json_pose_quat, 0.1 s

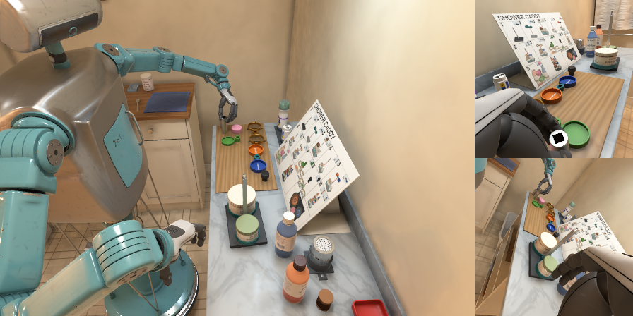R 334 -380 252, 0 0 -100, 50 86 0, 85, tips 15 -3 124, 22 97 125, 4 97 125. L 425 420 89, -35 -47 -81, -80 59 0, 19, tips 15 -29 124, 21 -64 125, 4 -64 125. Base. Camera 448 -691 787, 2 76 -65, 100 -5 -3
{"right": {"position": [0.334, -0.380, 0.252], "rotation": [0.000, 0.260, 0.966, 0.002], "gripper": 0.085, "thumb": [0.015, -0.003, 0.124], "index": [0.022, 0.097, 0.125], "middle": [0.004, 0.097, 0.125]}, "left": {"position": [0.425, 0.420, 0.089], "rotation": [0.272, 0.429, -0.850, 0.136], "gripper": 0.019, "thumb": [0.015, -0.029, 0.124], "index": [0.021, -0.064, 0.125], "middle": [0.004, -0.064, 0.125]}, "base": [0.000, 0.000, 0.000]}

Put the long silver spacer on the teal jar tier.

{"right": {"index": [0.021, 0.097, 0.125]}, "left": {"gripper": 0.004, "thumb": [0.016, -0.037, 0.123], "index": [0.021, -0.059, 0.124], "middle": [0.004, -0.060, 0.124]}}
